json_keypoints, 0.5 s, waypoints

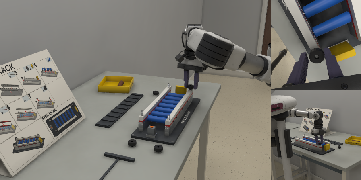R 523 -212 906, 0 0 -100, 81 -59 0, 32. Base. Camera 812 1077 1354, -4 -94 -34, -100 4 -1
{"arm": {"points": [523.4, -212.1, 1026.3, 502.5, -196.9, 906.2, 544.3, -227.6, 906.3]}, "base": [0.0, 0.0, 0.000]}

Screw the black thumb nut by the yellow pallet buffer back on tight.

{"arm": {"points": [523.2, -212.2, 1026.4, 508.2, -201.3, 906.4, 538.0, -223.4, 906.4]}, "base": [-0.1, 0.0, 0.000]}
